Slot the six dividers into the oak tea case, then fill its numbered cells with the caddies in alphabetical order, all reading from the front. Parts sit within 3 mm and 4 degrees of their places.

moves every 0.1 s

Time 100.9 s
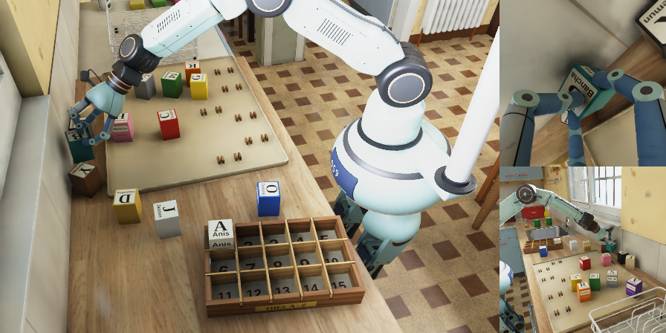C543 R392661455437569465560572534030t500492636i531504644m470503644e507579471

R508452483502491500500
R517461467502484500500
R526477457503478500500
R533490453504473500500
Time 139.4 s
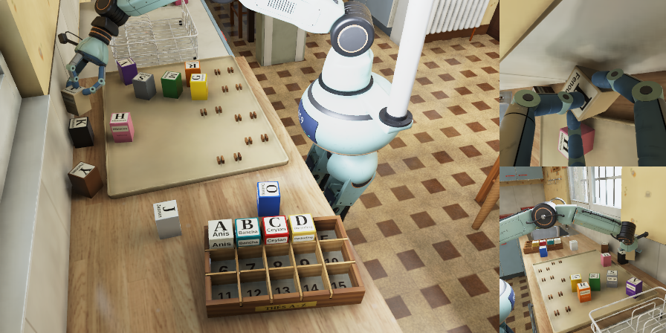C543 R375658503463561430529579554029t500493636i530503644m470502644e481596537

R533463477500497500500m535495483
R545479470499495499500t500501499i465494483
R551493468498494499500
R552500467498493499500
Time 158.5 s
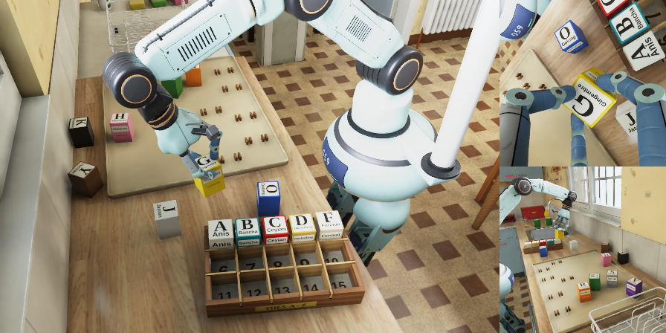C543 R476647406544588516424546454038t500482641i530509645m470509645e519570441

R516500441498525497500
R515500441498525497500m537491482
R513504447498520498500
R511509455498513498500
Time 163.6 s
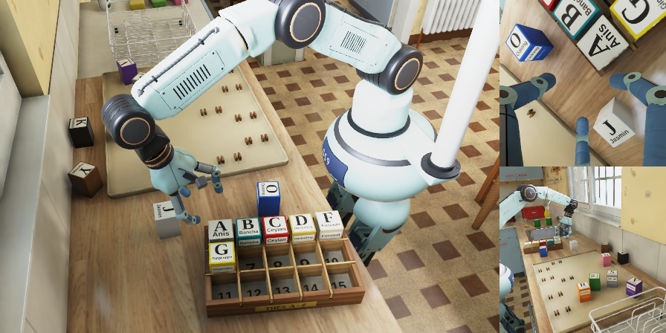C543 R469663401539591516417542464074t500455647i539522646m461522646e514580436

R463500550504475496500
R462500550504475497500
R462499550504475497500
R463498551505475497500
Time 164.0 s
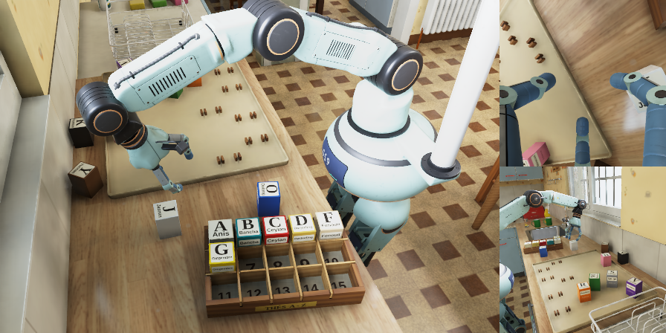C543 R454662420536588531434547441074t500455647i539522646m461522646e506588441

R463499551505475497500
R462501550505474497500
R462501552506474498500
R462500552506474499500
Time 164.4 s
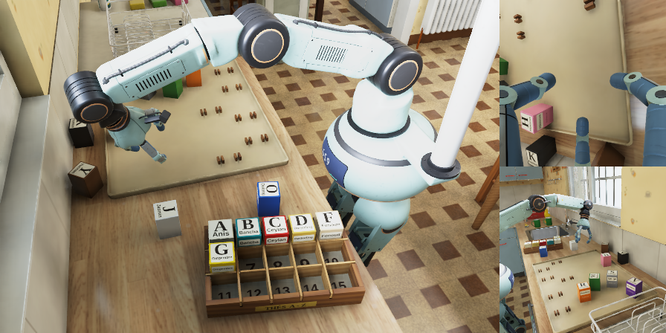C543 R436662446523584550466555424074t500455647i539523646m461522646e501594447

R462498551506474500500
R461498550506474500500
R461499550505475500500
R462501552505477501500
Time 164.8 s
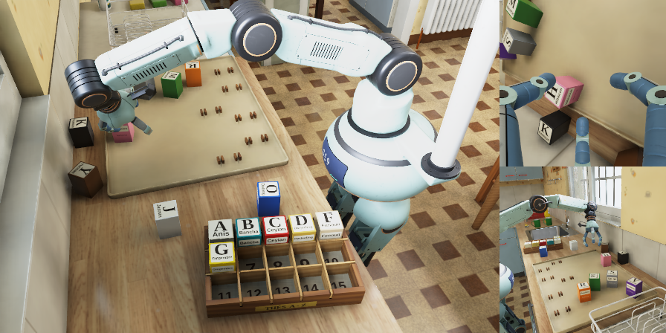C543 R419661468504579561496561421074t500455647i539523646m461522646e498594454

R466502547504483501500
R472505539503489501500
R480509526
R488511514
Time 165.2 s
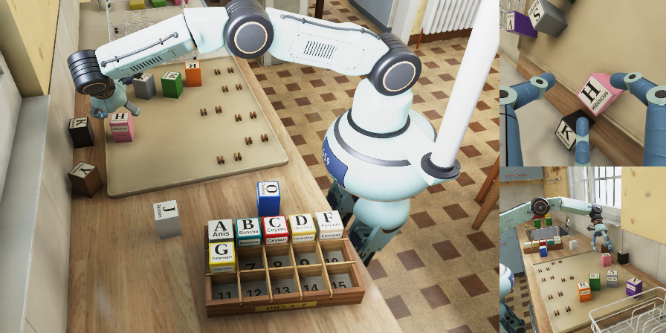C543 R408663485494577564509564424074t500455647i539523646m461522646e495598462

R494507505
R498503501
hold
hold
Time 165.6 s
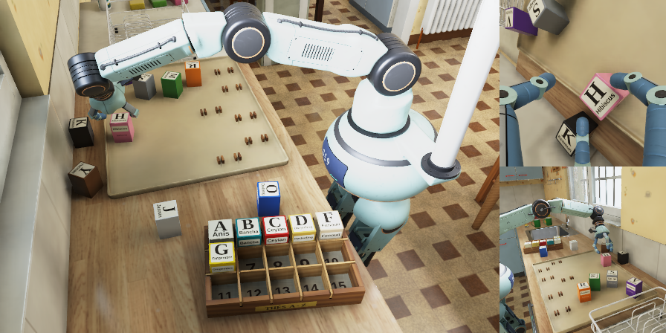C543 R406665487493577564509564424074t500455647i539523646m461522646e494600463

R500508499
R500515499t500504500i497498500m504498500
R500515499t500508499i490494499m510495499
R500511499t500503500i497498500m503499500
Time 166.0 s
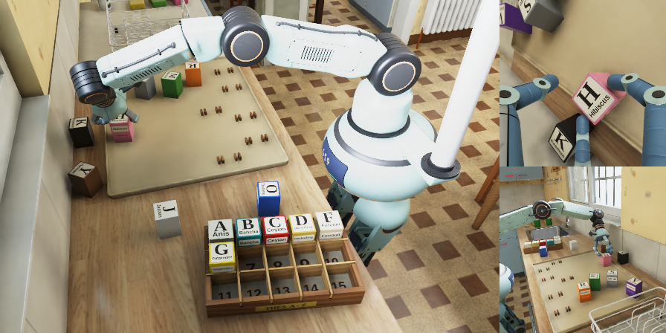C543 R406670487493577564509564424067t500459647i536521646m464520646e494602462

R500506500t500510498i488493498m512493498
Rt500498501i502502501m498501501
Ri503502501m497502501
R500500500t500495501i504504501m496504501
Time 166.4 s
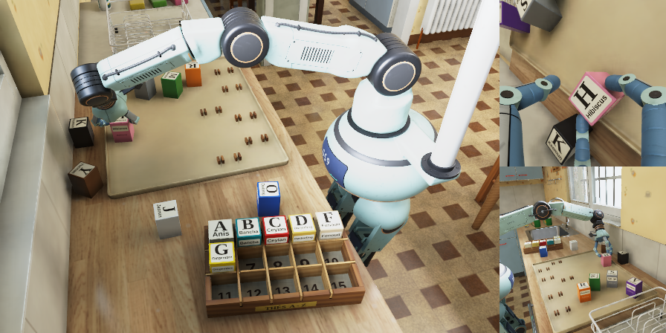C543 R406671487492577564509564424064t500460647i534520647m466520647e493603462

Rt500507500i495497500m505498500
Rt500513500i489494500m511494500
R500500499t500513500
R500500497t500502499i496498499m504498499
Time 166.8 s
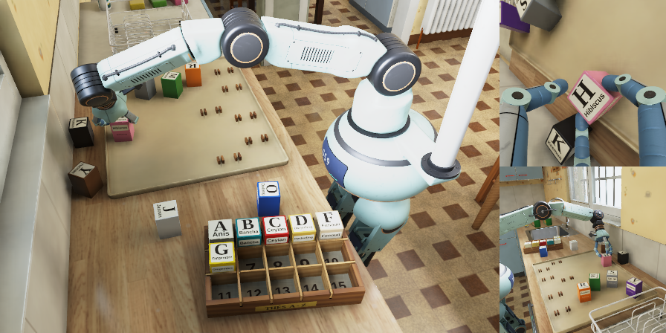C543 R406672487492577564509564424051t500471647i531517648m468517648e493603462

R500500496t500507496i484493494m516492494
R500500496t500516491i471485485m529485485
R501498496t500524488i463481478m537481478
R501491497t500517491
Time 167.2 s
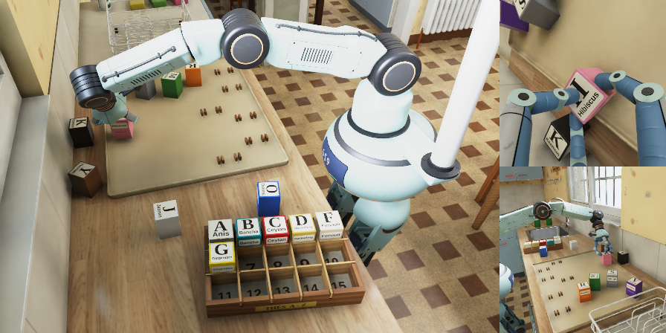C543 R406671485493577564509564424031t500490637i530505644m470505644e494603461

R502481496t500506497i464490482m536490482
R509467489t500500501i464492482m536492482
R518457479
R527459468
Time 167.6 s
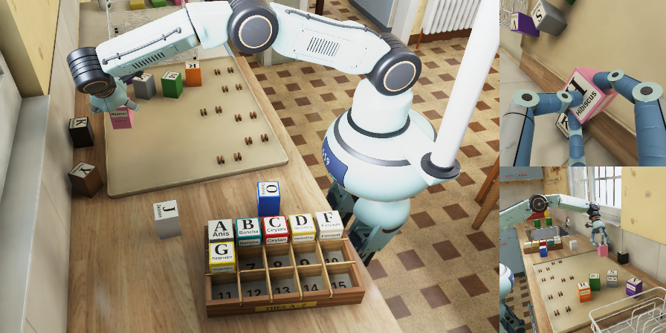C543 R411656478492577564509564424030t500492637i530504644m470504644e498593459

R534469458500501499500i464493482
R538479452499501498500m536493482
R541486448499501497500
R543492447499500497500
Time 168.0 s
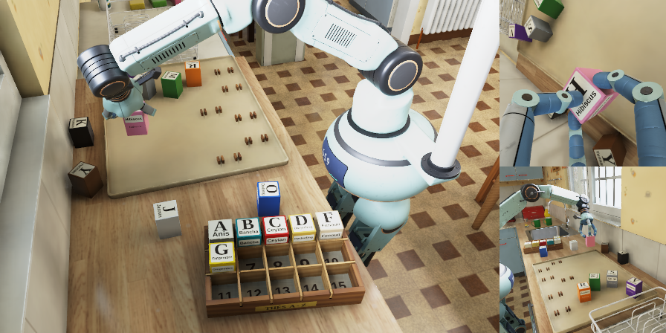C543 R428648457494577563510563423030t500492637i530504644m470505644e508578451

R543496447499500497500i464494482
R543499448499501497500
R542501449499501497500i463494482m537494482
R542501449499501497500
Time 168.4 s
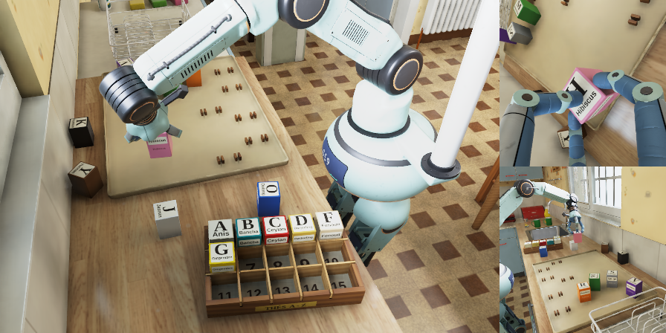C543 R444647438496578562512562423030t500492637i530505644m470505644e517572442

R542500449499500497500
R542500450499500497500
R541499450499501497500
R539499451499501497500
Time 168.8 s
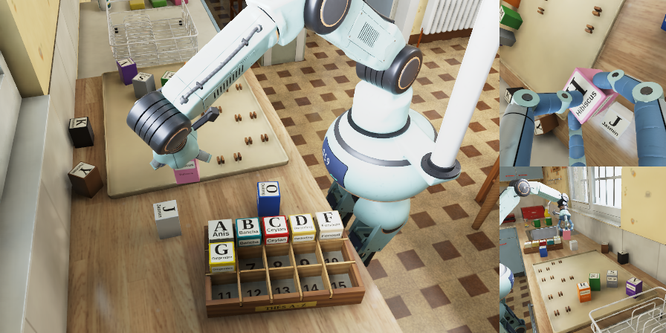C543 R464647414499579562514561422030t500492637i530505644m470505644e525571432

R539500450
R538501448499500498500i463495482
R539502447499500497500
R541502448499500497500
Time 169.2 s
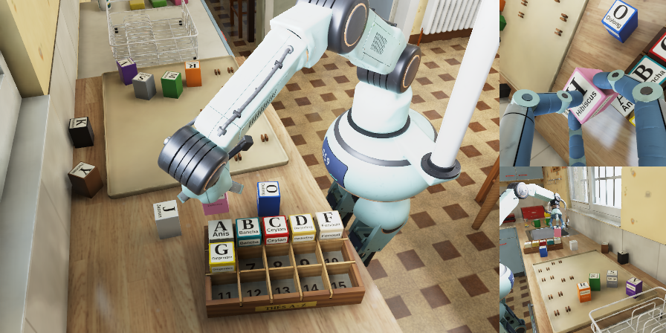C543 R481647392501579561516560422030t500492637i530505644m470505644e531575421

R540501451499501498500m537495482
R538504456499501498500
R532509464
R520514477i462495482
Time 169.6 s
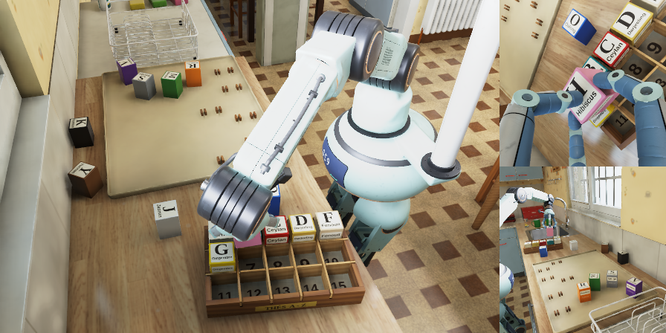C543 R496649374503580560516559421030t500492637i530505644m470505644e537582411

R508516489m538495482
R502511497
Rt500499501
R500500500m538495481
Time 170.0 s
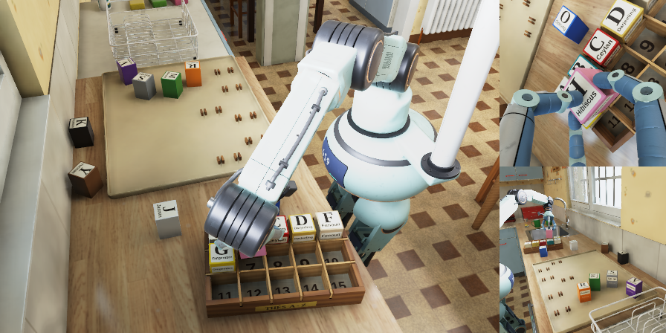C543 R497653373503580560516559421030t500492637i530505644m470505644e538585408

hold
R499501500i462496481
R500510501498500500500
R500519501497500500500
R500519501
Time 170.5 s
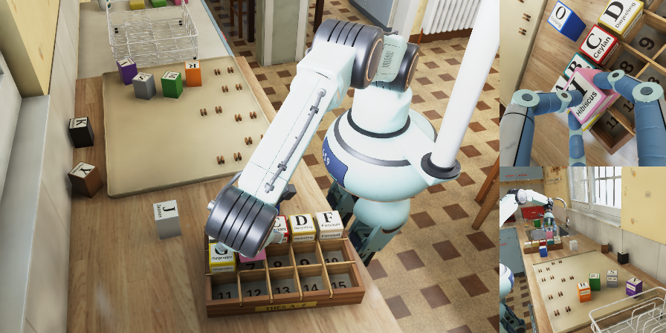C543 R497657373503581558516557420031t500491637i530505644m470505644e538585409

R499515500
R499509500
R500505501
R499502503
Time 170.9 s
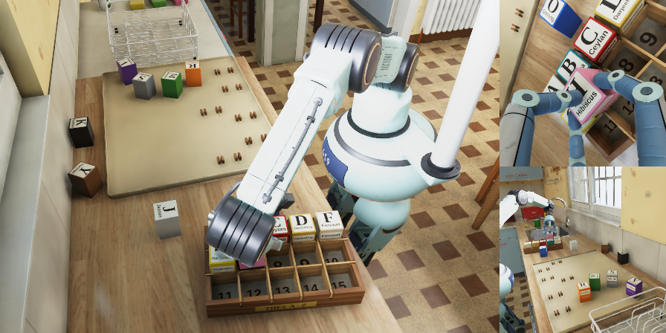C543 R496662373503581558516557419031t500491637i530505644m470505644e537586408

R497501505
R497502504
R499503501
R501505498501500502500t500502499i465492483m535492483
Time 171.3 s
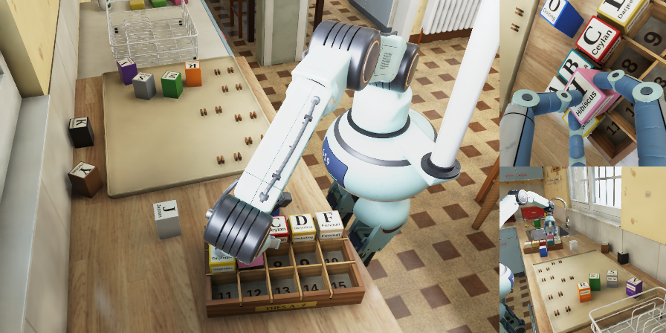C543 R496663374503581558516557419031t500491638i530505644m470505644e537586409

R502506497503500503500
R501504498
R500502499501500501500
R500500500
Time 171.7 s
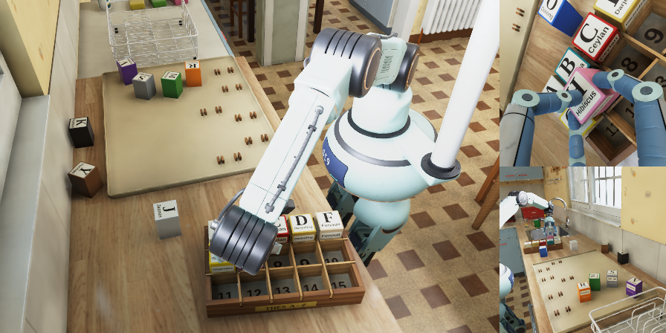C543 R496665373501580560515559421031t500491638i530504644m470504644e537588407

hold
R501501500501500501500i464494483
R503504497504500505500
R506507494508500508500
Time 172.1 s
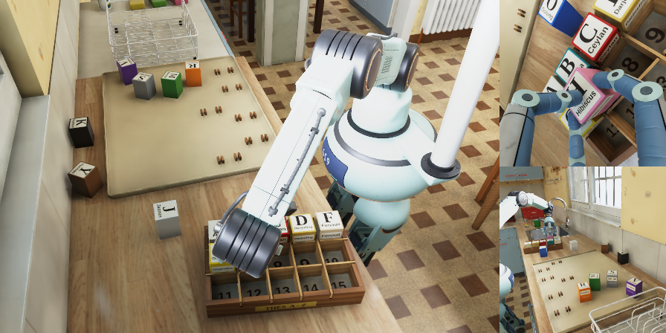C543 R497665373498578562513562422031t500491638i530504644m470504644e538589406

R506509493508499508500
R505509496505499505500
R502506499502500503500
R500503501
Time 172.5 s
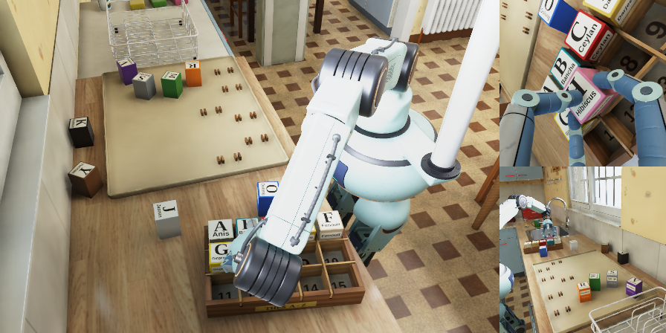C543 R498669371492573568508569428031t500491638i530504644m470504644e540594402

hold
R500501500
hold
Rm535493483
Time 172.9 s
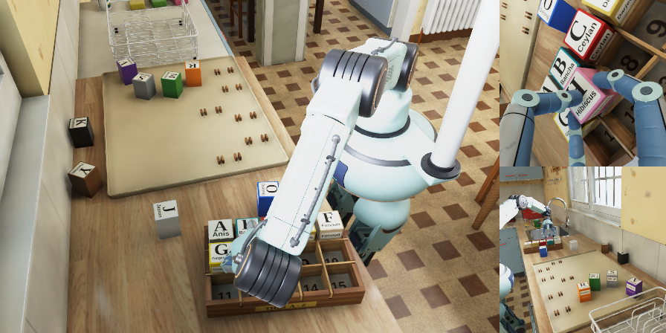C543 R498669372492573568507569428031t500491638i530504644m470504644e540594402

Ri473491488m526491488
R500497504t500500499i490498497m510498497
R500495507t500499500i501501500m499501500
R499494508t500497500i502503500m498503500
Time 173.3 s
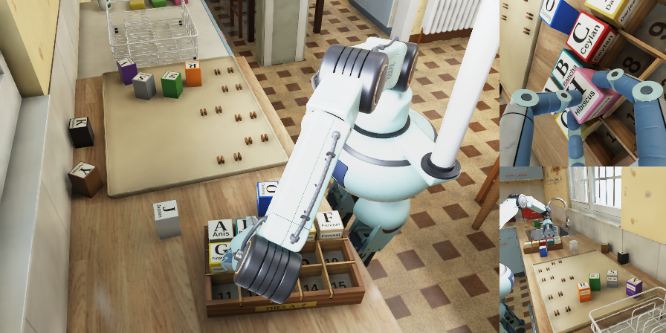C543 R498668373492573568508569428033t500491637i531504644m468504644e540592403

R499494506t500495501i504503500m497503500
R499494504t500479506i510510501m490510501
R499492503t500476507i506514502m494514502
R496487505t500479506i501511502m499511502
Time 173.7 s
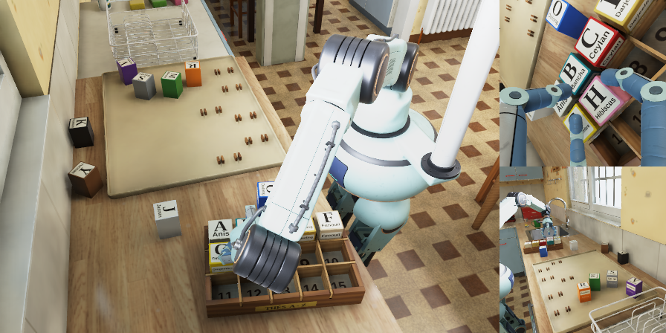C543 R498665375492573568507568428057t500472643i539513645m461513645e540589405

R493484507499503501500t500488503i497506501m503506501
R488486512493511507500t500494502i497502501m503502501
R484491515487519513500t500493501i502504500m498503500
R484495516483525516500m497503500
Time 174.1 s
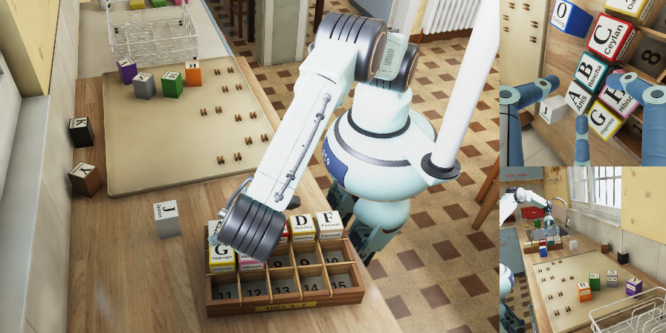C543 R493660380494579562489561421067t500459646i536520647m464520647e538580411

R487499514482528516500t500496500
R489500512482530515500i501501500
R489501511482531512500
R488502510483531510500
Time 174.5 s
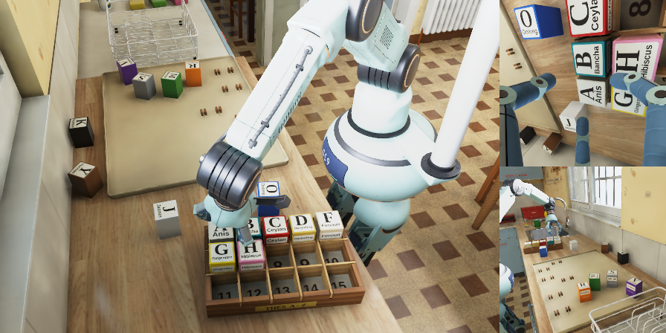C543 R488660384497590544448536422073t500456646i539522646m461522646e537568423

R487502509483532508500
R486502508483534507500
R486501508484534505500
R486501508485533502500
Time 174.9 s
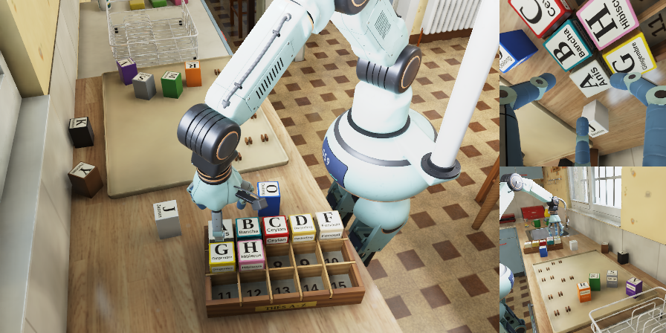C543 R482662388502599517410509457074t500455646i539523646m461522646e535561433

R485500508485534500500
R484500509485534498500
R483499510485534497500
R483499509486534494500
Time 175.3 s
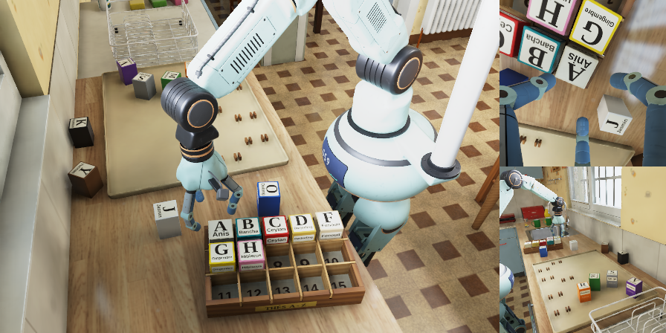C543 R475662391507599493400507506074t500455646i539523646m461522646e532558442

R482498508487534492500
R481498507487533490500
R480498507487533488500
R479498509487532486500
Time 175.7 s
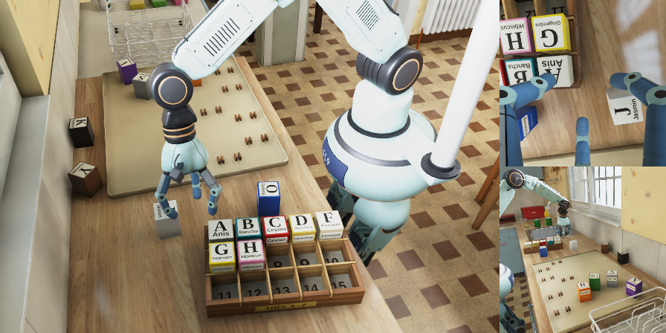C543 R468661393512594469418527550074t500455646i539523646m461522646e526559449

R479498510488531484500
R478500511488531482500
R476502512489530481500
R474507514490525482500
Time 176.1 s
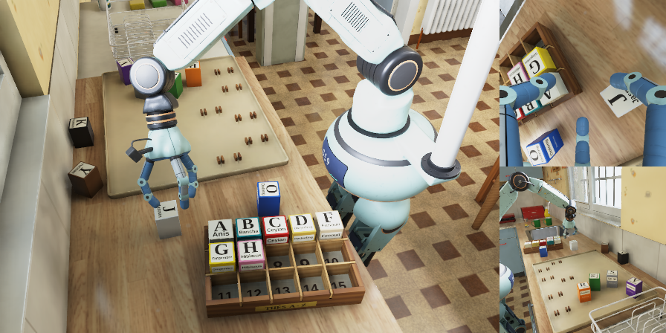C543 R459660397515585449452551572074t500455646i539523646m461522646e518563456

R475512514492519484500
R483515510495511491500
R492515505
R498510502
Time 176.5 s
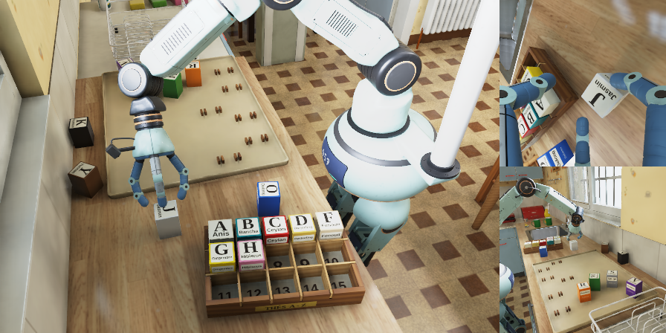C543 R450666401517576438481564574074t500455646i539523646m461522646e511571459

hold
R500500500500500500500
hold
R500501500
R501508500
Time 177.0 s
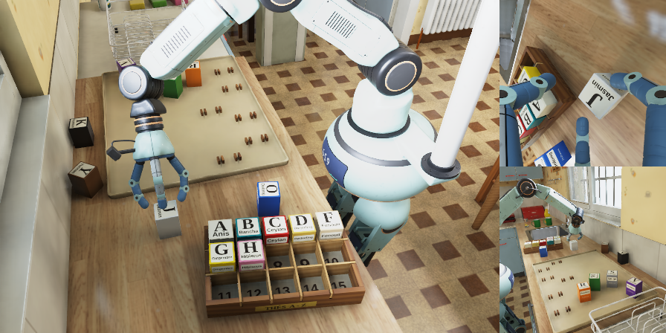C543 R450667402517576438481564574074t500455646i539523646m461522646e510571459

R502515499t500504500i497498500m503498500
R502515499t500508499i490494498m510495498
R501511500t500503500i497498500m503499500
Rt500510498i488493497m512493497
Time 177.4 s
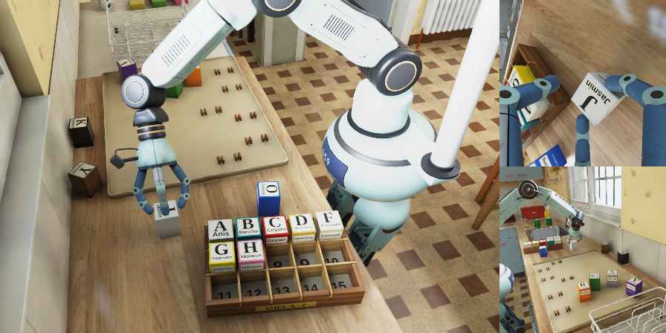C543 R451672401517576438481564574061t500461646i533519646m467519645e509574459

Rt500498501i503502501m498501501
Rm497502501
Rm496504501
Rt500506500i495498501m504498501
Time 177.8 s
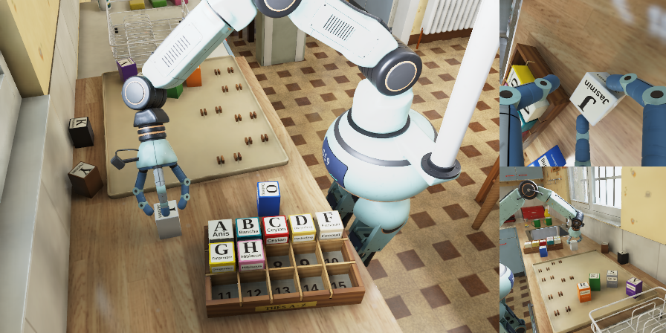C543 R451673401517576438481564574065t500460647i535520646m465520646e509574459

R499501501t500512500i490494500m510494500
R499502501t500512500i490494500m510494500
R499502502t500503500i498499499m502499499
R499501503t500504498i489496496m511496496
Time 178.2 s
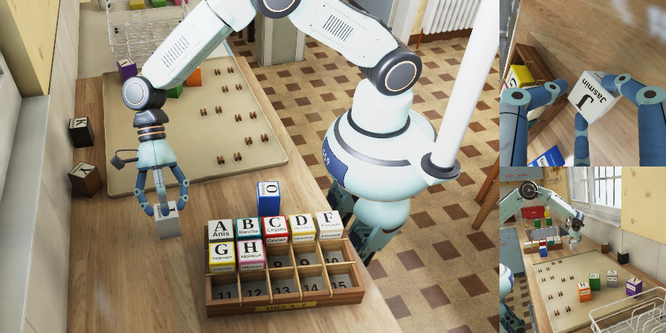C543 R451673402517576438481564574050t500471647i532516647m468516647e508574459

R500500504t500513494i476489490m524489490
R500498503t500523488i465482481m535482481
R500491501t500520489i463483479m537483479
R502482499t500510495i464488481m536488481
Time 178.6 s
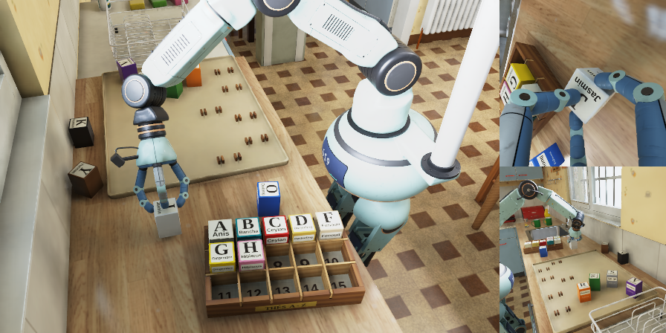C543 R451672403517576438481564574031t500491636i530505644m470505644e509573460

R509467496t500501500
R517457492500498500500t500498502
R527455488499488500500
R534461484497477500500
